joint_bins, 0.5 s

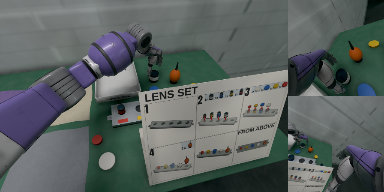R joints 29 125 34 115 113 -73 42, 411 -257 444, 0 0 -100, 100 0 0, 96, tips 15 -12 123, 21 106 124, 4 106 125, -13 107 122. L joints 87 19 -53 67 43 -65 17, 678 74 81, 0 0 -100, -94 34 0, 77, tips 15 0 125, 24 -92 125, 7 -93 125, -10 -40 66. Torso joints 426. Base. Head 12 50. Camera 163 16 483, 63 13 -77, 21 -98 0

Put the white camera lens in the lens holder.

128 128 128 128 128 128 128 255 128 128 128 128 128 128 128 128 128 128 128 128 125 127 128 126 127 132 127 206 128 128 128 128 128 128 128 128 128 128 128 128 128 128 128 128 128 128
